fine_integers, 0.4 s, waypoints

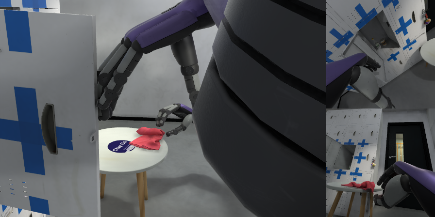R 566 -803 411, 69 56 -45, 63 -16 76, 43, tips 26 48 218, 37 117 219, 7 117 219, -22 117 213, -49 121 191. L 662 3 815, 0 0 -100, -100 0 0, 168, tips 26 18 216, 37 -182 218, 7 -183 219, -22 -184 213, -49 -181 180. Camera 681 562 1010, -6 -94 -33, -100 5 6
56619,-80267,41129,16741,19081,15352,4290,2585,4775,21771,3692,11692,21922,718,11679,21905,-2158,11748,21253,-4855,12095,19127,66237,270,81464,22209,-22215,-32,16800,2626,1847,21621,3686,-18237,21831,695,-18295,21925,-2193,-18396,21275,-4914,-18070,18005

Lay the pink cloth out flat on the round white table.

57218,-79074,40309,19422,16758,16569,3950,2579,4868,21771,3693,11504,21923,716,11607,21907,-2161,11775,21260,-4855,11995,19127,66236,245,81516,22215,-22217,-3,16800,2623,1846,21621,3688,-18236,21831,694,-18294,21925,-2194,-18396,21275,-4915,-18074,18003
